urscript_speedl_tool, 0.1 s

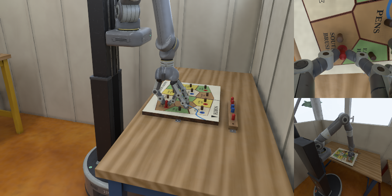R 99 465 1060, 3 100 -4, 93 -4 -36, 8, tips 0 -18 175, 30 94 176, 0 14 177, -30 103 173. Base. Camera 517, 0 39 92, 100 -1 0

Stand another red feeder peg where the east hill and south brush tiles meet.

speedl(in_tool([-0.004, -0.010, 0.004, 0.00, 0.00, 0.00]), a=5)
rq_move(255)
set_thumb([0.000, 0.000, 0.000])
set_index([0.000, 0.000, 0.000])
set_middle([0.000, 0.000, 0.000])
set_ring([0.000, 0.000, 0.000])
set_base([0.000, 0.000, 0.00])
